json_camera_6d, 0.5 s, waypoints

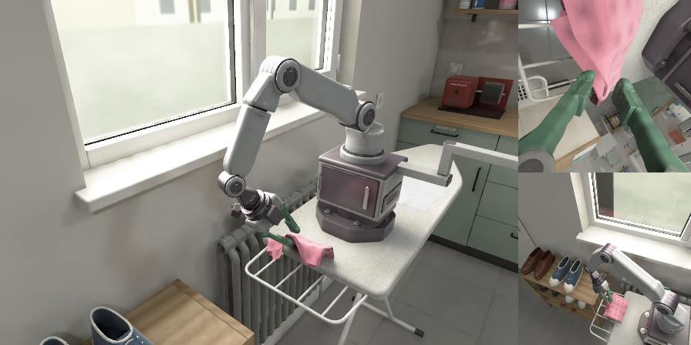R 74 150 855, 60 58 54, 51 -81 29, 19. Camera 1490, 0 -90 -43
{"arm": {"position": [0.074, 0.150, 0.855], "rotation": [-0.608, -0.101, 0.788, 0.515, -0.806, 0.293], "gripper": 0.019}}

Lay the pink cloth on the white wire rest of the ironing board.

{"arm": {"position": [0.039, 0.208, 0.839], "rotation": [-0.610, -0.093, 0.787, 0.521, -0.795, 0.310], "gripper": 0.000}}
